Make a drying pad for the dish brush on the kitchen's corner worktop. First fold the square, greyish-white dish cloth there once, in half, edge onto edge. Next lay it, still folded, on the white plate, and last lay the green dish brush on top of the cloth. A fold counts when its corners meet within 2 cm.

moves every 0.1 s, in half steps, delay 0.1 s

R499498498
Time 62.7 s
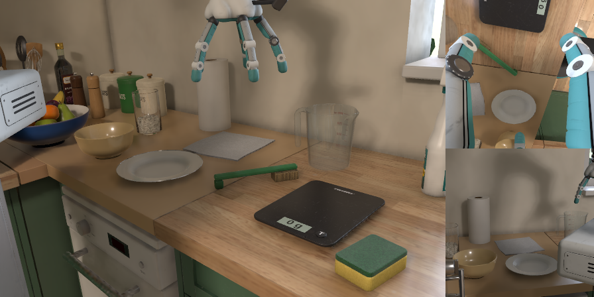C518 R505523454500600500400500499158t500410647i585472647m553573647r447573647l415472647e429406414

Ri502499499l498499499
Ri510497495l490497495
Ri519494489l481494489
Ri518494489l482494489
Ri516495489l484495489
Ri512496491l488496491
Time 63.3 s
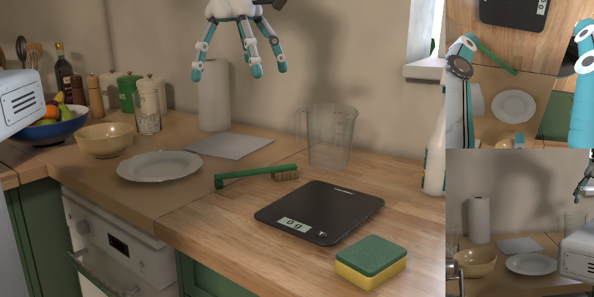C518 R505523454500600500400500499158t500410647i605466635m553573647r447573647l395466635e429406414

hold
hold
R498500501500502500500
R495502506500510500500t500504500m498497500r502497500
R492504516500518500500t500507500m496494500r504494500
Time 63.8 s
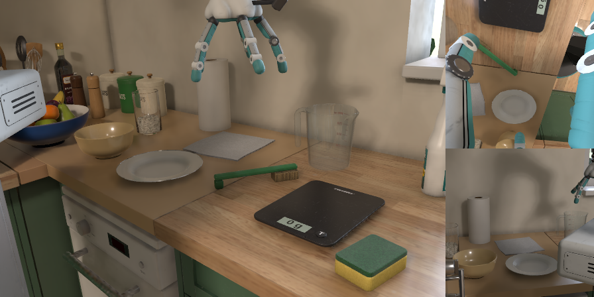C518 R505523455500600500400500503158t500411647i613463629m552572647r448572647l387463629e429406414

R487504524502526499500t500510500m494492500r506492500
R485506530503534500500t500510500m494492500r506492500
R483508532501536502500t500509500m494492500r506492500
R485508530501536502500t500507500m494491500r506491500
R485508530503536500500t500505500m494491500r506491500
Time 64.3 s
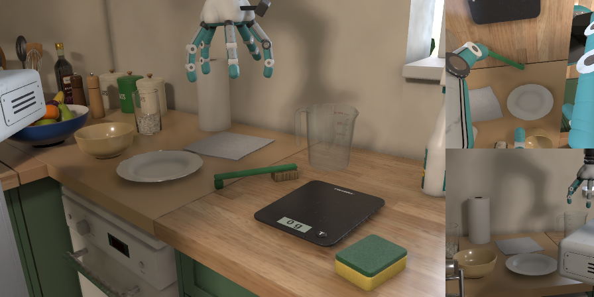C518 R501525463499600501405499532131t500426647i613463629m543559647r457559647l387463629e429407417

R485510530503536500500t500505500m494491500r506491500
R485512530500536500500t500506500m493491500r507491500
R486512532500536500500t500507500m493491500r507491500
R484510533503536500500t500508500m493491500r507491500
R485512530503536500500t500508500m493491500r507491500
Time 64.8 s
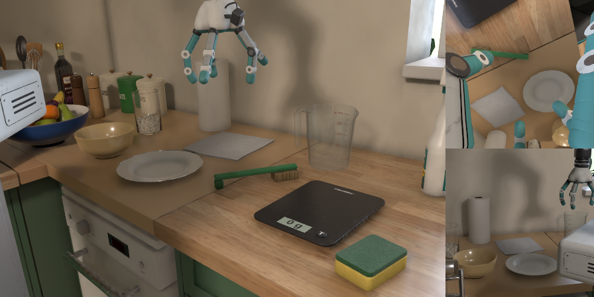C518 R498529472500600502422498562103t500436647i613463629m533546647r467546647l387463629e430408420

R485514530503536500500t500508500m494491500r506491500
R484514533503536500500t500508500m497496500r503496500
R484514533503538500500t500509500m498496500r502497500
R483516532501538502500t500510500
R483518532501536502500t500503499m497496499r503496499
